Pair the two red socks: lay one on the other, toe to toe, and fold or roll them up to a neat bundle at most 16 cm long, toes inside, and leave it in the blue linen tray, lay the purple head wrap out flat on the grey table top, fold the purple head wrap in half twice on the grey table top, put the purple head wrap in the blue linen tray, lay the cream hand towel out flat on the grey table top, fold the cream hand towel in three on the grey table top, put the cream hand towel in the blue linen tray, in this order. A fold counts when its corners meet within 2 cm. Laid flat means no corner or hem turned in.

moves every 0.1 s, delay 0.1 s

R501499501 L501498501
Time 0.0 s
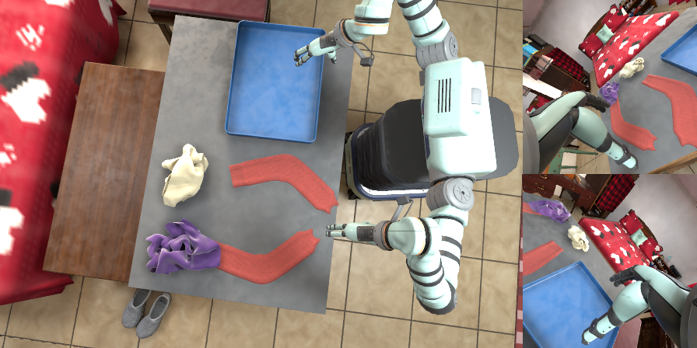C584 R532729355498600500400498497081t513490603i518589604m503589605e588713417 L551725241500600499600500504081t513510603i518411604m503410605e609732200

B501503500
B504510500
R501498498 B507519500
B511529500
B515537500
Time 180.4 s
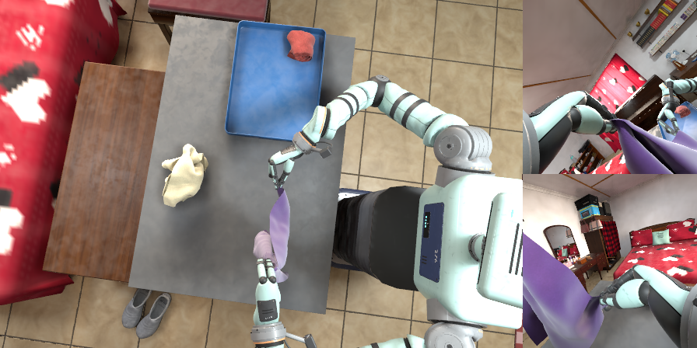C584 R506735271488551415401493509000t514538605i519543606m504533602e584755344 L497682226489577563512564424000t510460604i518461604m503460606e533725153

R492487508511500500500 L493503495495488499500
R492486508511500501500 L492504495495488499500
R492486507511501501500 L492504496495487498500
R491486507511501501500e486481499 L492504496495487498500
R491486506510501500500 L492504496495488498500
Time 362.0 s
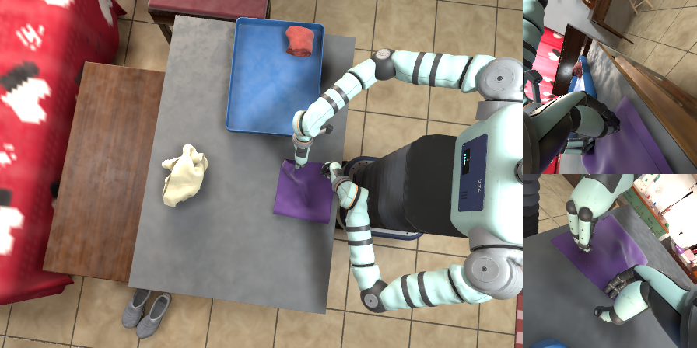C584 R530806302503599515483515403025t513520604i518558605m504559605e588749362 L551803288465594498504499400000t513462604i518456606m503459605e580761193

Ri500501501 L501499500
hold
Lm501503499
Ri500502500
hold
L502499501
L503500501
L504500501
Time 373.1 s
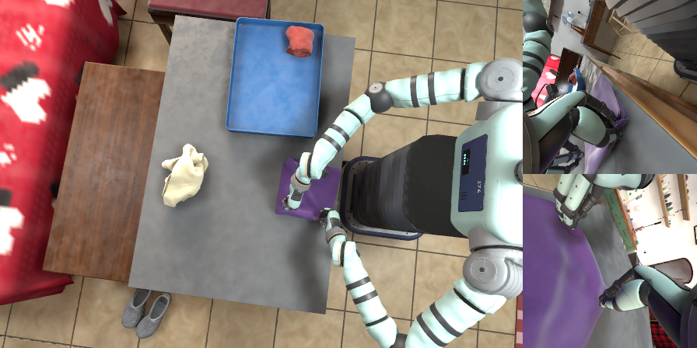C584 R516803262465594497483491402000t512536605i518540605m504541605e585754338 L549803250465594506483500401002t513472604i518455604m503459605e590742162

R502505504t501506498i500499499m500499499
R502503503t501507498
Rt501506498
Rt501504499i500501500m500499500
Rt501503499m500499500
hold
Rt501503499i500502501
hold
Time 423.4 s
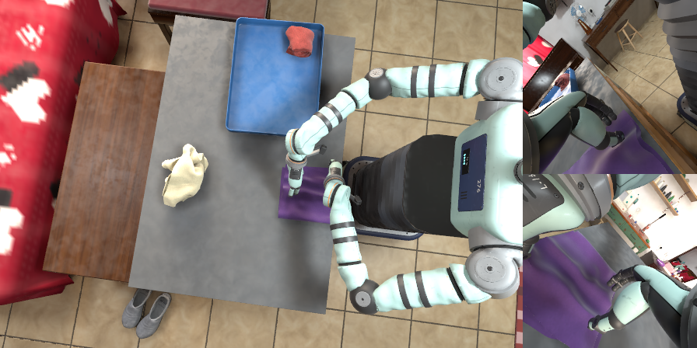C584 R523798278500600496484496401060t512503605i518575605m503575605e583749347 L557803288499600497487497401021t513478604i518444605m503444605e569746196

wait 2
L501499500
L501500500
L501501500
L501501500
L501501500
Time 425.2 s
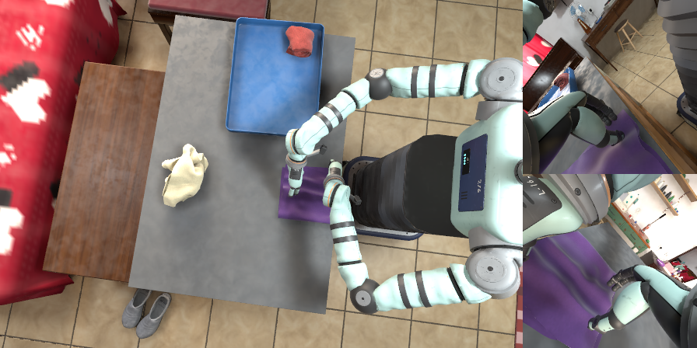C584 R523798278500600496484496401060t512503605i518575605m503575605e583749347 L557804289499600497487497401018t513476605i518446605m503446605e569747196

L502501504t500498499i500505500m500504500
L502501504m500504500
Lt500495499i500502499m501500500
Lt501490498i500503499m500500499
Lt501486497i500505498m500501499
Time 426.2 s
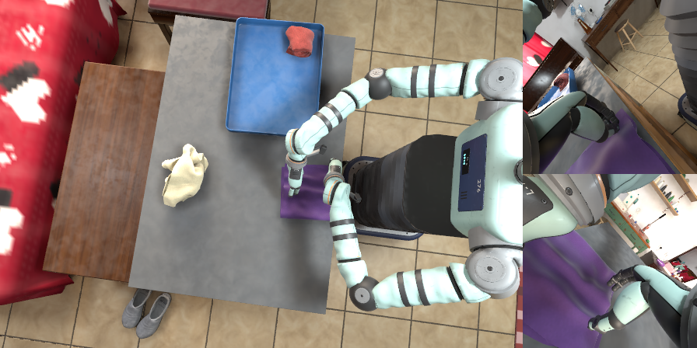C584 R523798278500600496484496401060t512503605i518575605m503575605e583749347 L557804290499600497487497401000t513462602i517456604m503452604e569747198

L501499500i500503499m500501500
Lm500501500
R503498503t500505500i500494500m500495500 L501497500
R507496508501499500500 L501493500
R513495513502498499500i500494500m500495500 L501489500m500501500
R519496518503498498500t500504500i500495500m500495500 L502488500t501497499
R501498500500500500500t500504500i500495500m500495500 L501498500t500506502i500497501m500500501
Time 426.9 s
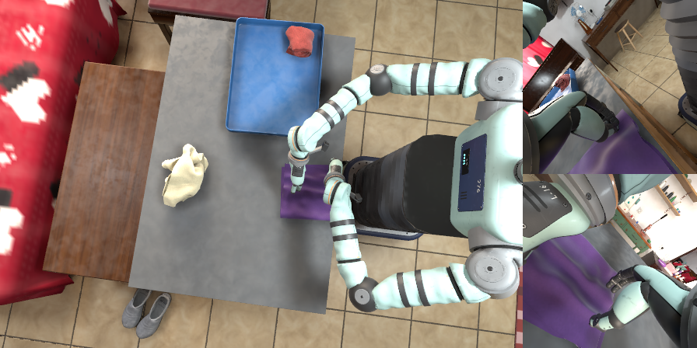C584 R526797281501600498485498401051t513507605i518570605m503571605e584749351 L557802290499600497487497401000t513462602i517456604m503453604e568746197

R492499492t500504500i500495500m500495500 Lt500502503i500501502m500503501
Rt500504500i500495500m500495500
Rt500504500i500495500m500495500 L501499500t500498501i500504500m500504500
Rt500504500i500495500m500495500 Lt500496498i500505498
Rt500504500i500496500m500495500 Lt501492497i500507498m500503499
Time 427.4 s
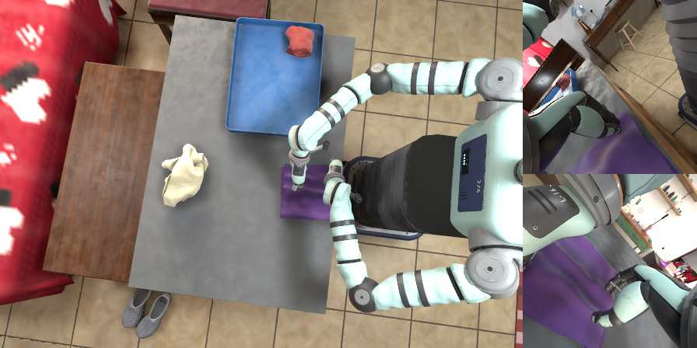C584 R526797281501600498485498401038t513513605i518563605m504564605e584749351 L557802290499600498487497401000t513465605i517456606m503457605e568746197

Rt500505500i500496500m500495500 Lt501490496i499508497m500504498
Rt500505500i500496500m500495500 Lt501489496i499508497
Rt500505500i500496500m500495500
Rt500505500i500496500m500495500
Rt500505500i500496500m500495500
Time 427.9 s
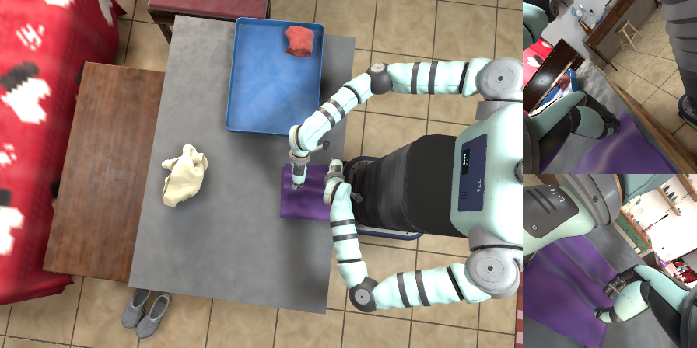C584 R526797281501600498485498401025t513519605i518556605m504556605e584749351 L557802290499600497487497401000t512463604i517458605m503459605e568746197

Rt500505500i500495500m500495500
Rt500505500i500495500m500495500
Rt500505500i500495500m500495500
Rt500505500i500495500m500495500
Rt500505500i500495500m500495500
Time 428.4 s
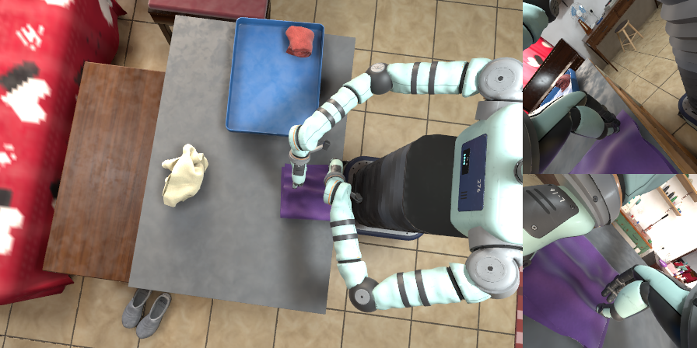C584 R526797281501600498485498401011t513526605i518550605m504549605e584749351 L557802290499600497487497401000t512463604i517458605m503459605e568746197

Rt500506500i500495500m500495500
Rt500506500i500495500m500496500
R505498503t500506500 L501498500500500501500
R510498508501500499500t500503499 L502497499501500502500
R516499513502499498500t500507498i499494498m500497499 L503496499502500504500
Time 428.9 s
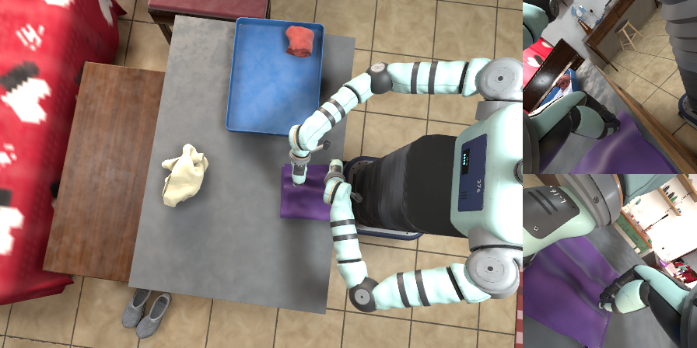C584 R526797282501600498485498401000t513533605i518544606m504542605e585749352 L557802290498600497487497401000t512463604i517458605m503459605e568746197

R520499516503499498500t500508497i499493498 L503495499502500505500
R522499516503499497500t501511496i499492497m500497498 L503495498502499506500
R522499515503499496500t501509497i500494498m500498499 L503495497502499507500
R522499512504499497500i500494498 L503495497502499508500
R521500509504499497500 L504496497502499509500
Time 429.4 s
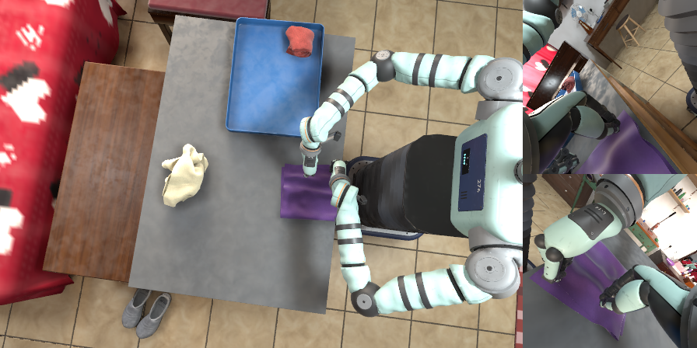C584 R537797290505600503486504401000t512536604i518542605m503541605e589750362 L558800289488599501488500401000t512463604i517458605m503459605e570747194

R518501506503499496500t501507498i499495498 L503497497501499510500
R516502503502499497500m500499499 L503498497501499510500
R514503501502499498500t501506498 L503499497501500510500
R513505500502499498500i499497499 L503499497501500510500
R510510500502500498500 L503501498501499508500
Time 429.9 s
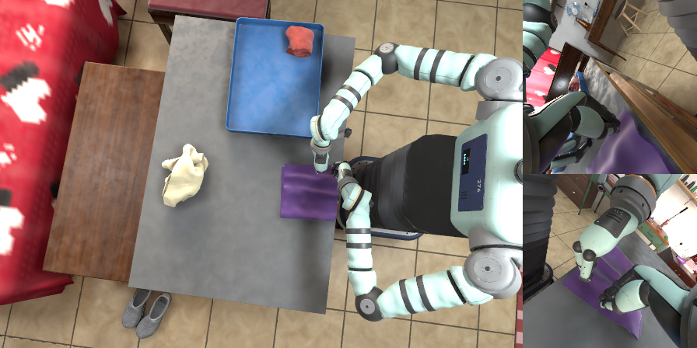C584 R546799293509599509488510401000t512535605i518541605m503541605e592750367 L559799288470595503489500401000t512463604i517458605m503459605e574751190

R506516500t502508498i500496499 L502505498500499505500
R503515500t502508497i500495498 L501507499500500503500
R502510500500499500500 L501507500
R502505500 L501504500
Rt502510496i499493497m501497499
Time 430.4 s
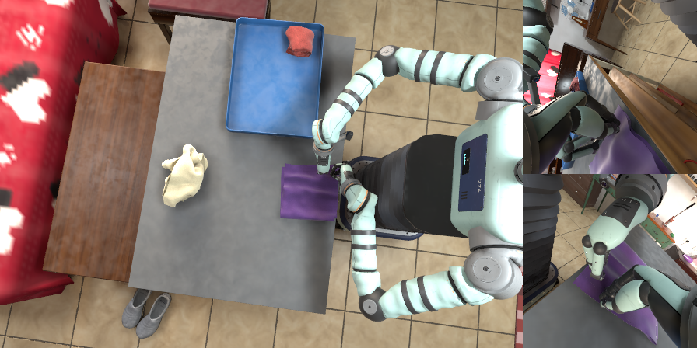C584 R549806294511599510489512401000t512536604i518542605m503541605e593753366 L559802287462592504490500401000t512463604i517458605m503459605e577755189

hold
hold
hold
R501500500
R501502500
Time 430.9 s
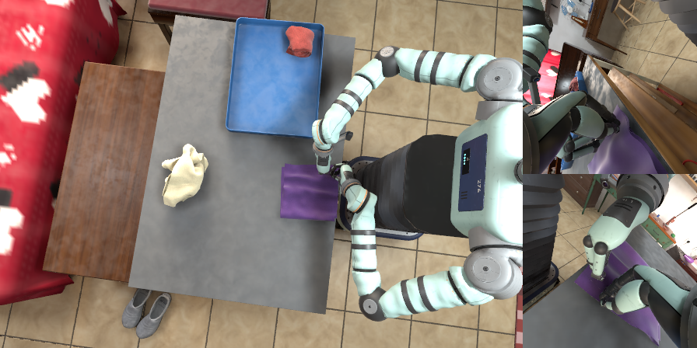C584 R549807294511599511489512401000t512536604i518542605m504541605e594754366 L559802287462592504490500401000t512463604i517458605m503459605e577755189

R501503501i498492497m500496499
R501503501m500496499
Ri499492497
hold
hold
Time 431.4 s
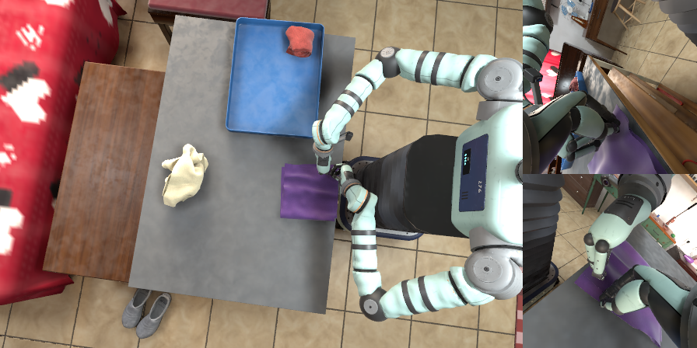C584 R549807293511599510489512401000t512535604i518541605m504538604e594754366 L559802287462592504490500401000t512463604i517458605m503459605e577755189

hold
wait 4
L500499500
L500500500
hold
hold
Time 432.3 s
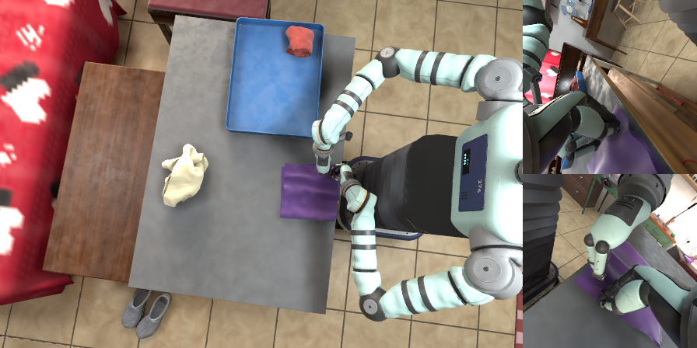C584 R549807293511599510489512401000t512535604i518540605m504538604e594754366 L559803287462592504490500401000t512463604i517458605m503459605e577755189

L500500501
hold
L500500500
hold
hold
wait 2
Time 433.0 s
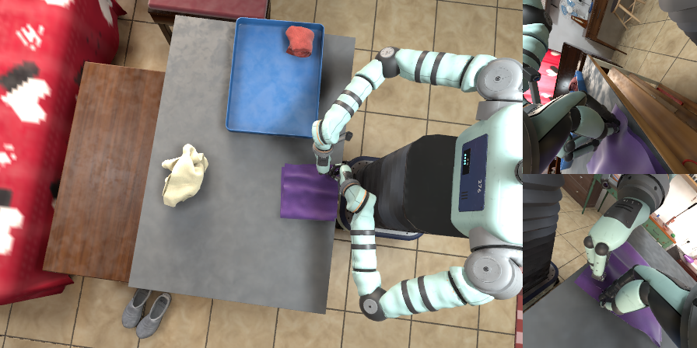C584 R549807293511599510489512401000t512535604i518540605m504538604e594754366 L559803287462592504490500401000t512463604i517458605m503459605e577755189

L501499501
L501499502
L501500503
L500500504
L501500504
L501499504
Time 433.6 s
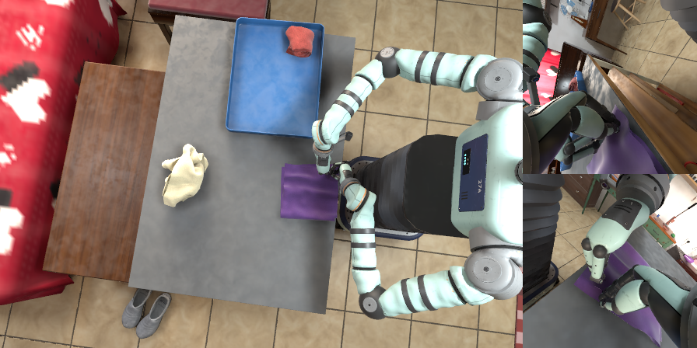C584 R549807293511599510489512401000t512535604i518540605m504538604e594754366 L559803288462592504490500401000t511463604i517459605m503459605e577756190

L501499504
L501500504
L501500503
hold
hold
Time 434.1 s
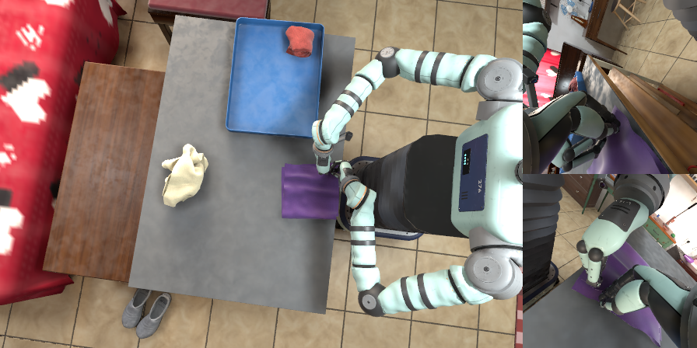C584 R549807293511599510489512401000t512535604i518540605m504538604e594754366 L559803290462592504490500401000t511463604i517459605m503459605e577756192

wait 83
R501496501 L501495501
R501490502 L501490501
R501486502500501500500 L501487499500499500500
R501485502500502499500 L501487496
R500486504499503499500 L502488493500498499500
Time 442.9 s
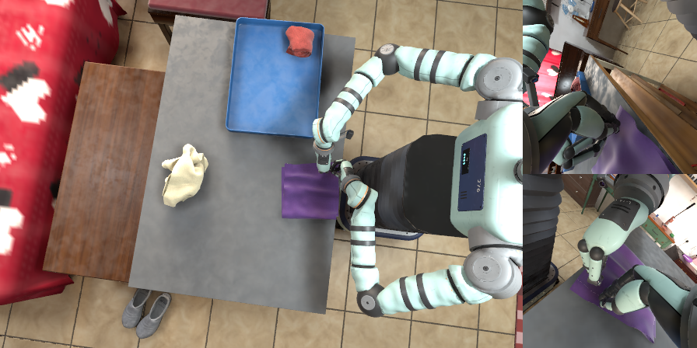C584 R549804294511599511488512401000t512535604i519540605m504539605e593752367 L559800290462592503491500400000t511463604i517458605m503459605e576755192

R499489506499503500500 L503490492500497498500
R500494504 L502494494
Rt501505499i499498499m500501499
hold
Rt501506499
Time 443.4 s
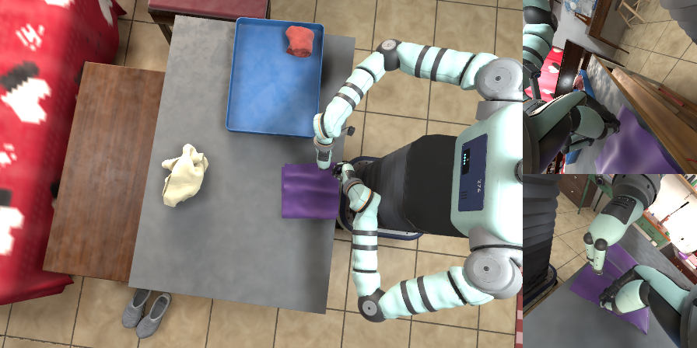C584 R549800296512599509485511402000t512535604i518542605m504540605e593750370 L560797287463593502493500400000t511463604i517458605m503459605e576753189

Rt501511496i499493497m500498499
Rt501510496
Rt501508497i499494498m500498499
R501499499t501508497i498493498
hold
Rt501507498i499494498
Ri500493498
Ri500494498
Rt501505498i499495498m500499499
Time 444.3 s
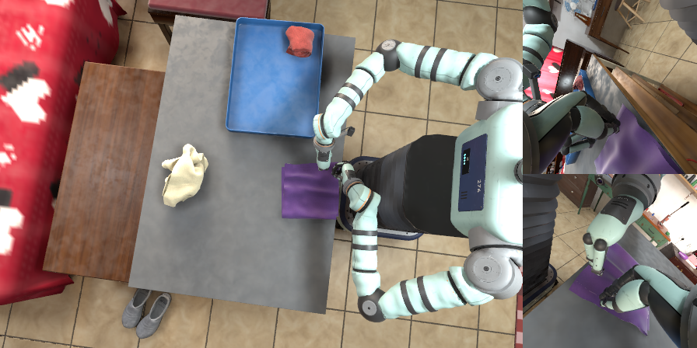C584 R549800296512599509485511402000t512537604i518542605m504541605e593750370 L560797287463593502493500400000t511463604i517458605m503459605e576753189

Rt501504499i499496499m500499500
hold
R502497500499502500500t501502499i499500500m500502500 L501497498501498499500t502493498i500504499m500499500
R503495501498505500500t501487501i501514502m499516502 L501495495501495498500t501509502i501488502m500490502
R505492503496508500500t501474502i502532502m499532502 L502493490502491497500t501529502i501472502m499469502
R507489503495511501500t501465500i500535499m500532500 L502491485503488495500t501535501i500464500m499467501
R508488503494514501500t500472499i499525498 L502490484504486494500t500531499i499473499m501476500
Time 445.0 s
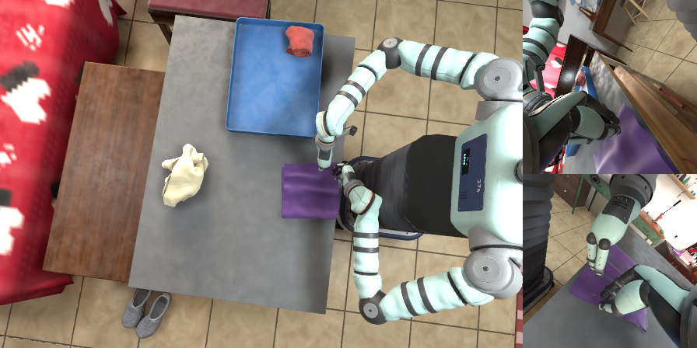C584 R549799296513599505478508403016t513526606i519554608m503555607e595751372 L560795284466594502501502400010t512471606i518448607m503448607e577753186

R509489503493515501500t500483498i498512497m501513498 L502491484505485495500t500518498i499485497m501485498
R509490502493515502500m500507499 L502492484505486496500
R509492502494514503500 L502494483505486496500i500497499
R508494502494514503500i500501500 L502495484506486496500
R508496501494515503500 L502497485506486497500
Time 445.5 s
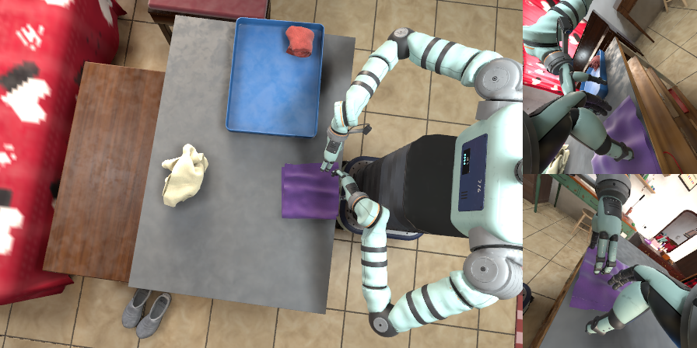C584 R553793298508599490452495412069t513499605i517580605m503580605e605753381 L561791275475597503529510405069t512501605i518420605m503420605e585755178

R508498500495515503500 L503498485506487497500
R508499498495514504500 L503499485507487497500
R508500497495515505500 L503500486507487498500
R509501497496515505500 L503501486507487499500
R509501496496514505500 L503501486507488500500
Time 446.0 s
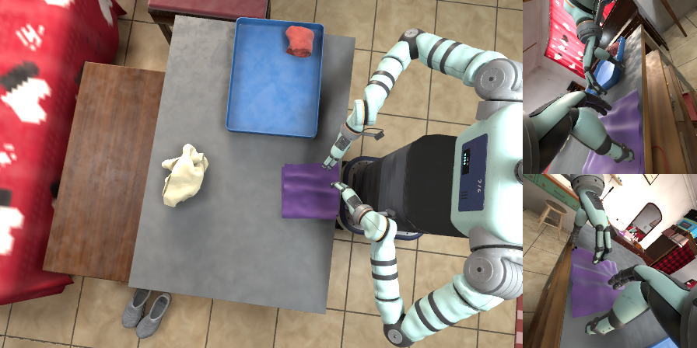C584 R557792297497598479430483431070t513498605i517580605m503581605e616761383 L561790267480597510553519417070t512502605i518419605m503419605e596759170

R509502495496514506500 L503501487507489500500
R508502495497515506500 L503502487507488500500
R507502495497515506500 L503502488507488501500
R507503494497515507500 L503503489507488502500
R507504493498515507500 L503504490506488503500
